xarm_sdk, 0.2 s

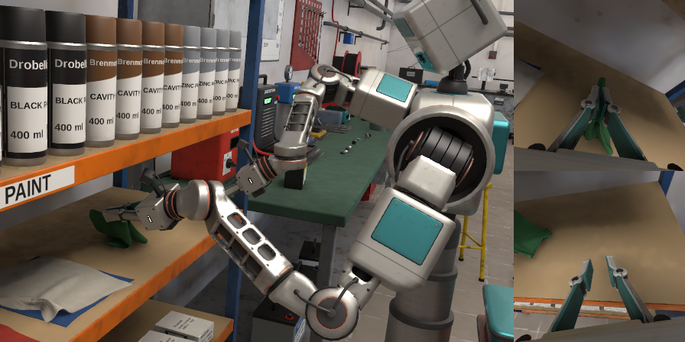R 619 84 982, 80 16 -59, 19 -98 0, 26. L 737 355 1004, 93 -18 -33, -8 -95 31, 3. Camera 71 1442 1424, 28 -93 -23, -95 -31 9
right.set_servo_cartesian([619.4, 83.8, 982.4, 179.8, -54.1, 11.3])
right.set_gripper_position(155)
left.set_servo_cartesian([736.6, 354.9, 1004.2, 137.0, -63.3, 35.2])
left.set_gripper_position(15)

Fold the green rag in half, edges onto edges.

right.set_servo_cartesian([619.3, 83.8, 982.6, 179.8, -54.2, 11.3])
left.set_servo_cartesian([734.7, 373.8, 1031.9, 133.5, -74.8, 43.0])
left.set_gripper_position(25)
